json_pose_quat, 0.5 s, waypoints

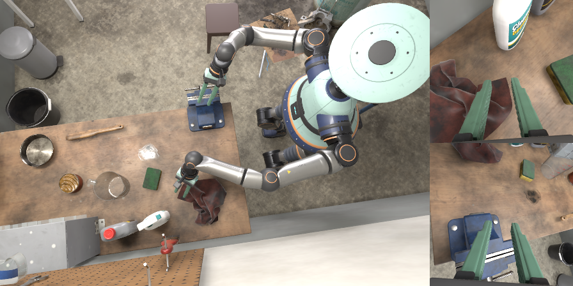R 530 -67 216, 42 49 -76, 90 -28 32, 30. L 682 279 89, 35 45 -82, 79 -61 1, 31. Camera 553 328 1353, -3 -19 -98, -99 14 1
{"right": {"position": [0.530, -0.067, 0.216], "rotation": [0.056, -0.725, -0.598, -0.339], "gripper": 0.030}, "left": {"position": [0.682, 0.279, 0.089], "rotation": [0.131, -0.854, -0.423, -0.272], "gripper": 0.031}}

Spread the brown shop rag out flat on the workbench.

{"left": {"position": [0.685, 0.283, 0.016], "rotation": [0.127, -0.860, -0.412, -0.274]}}
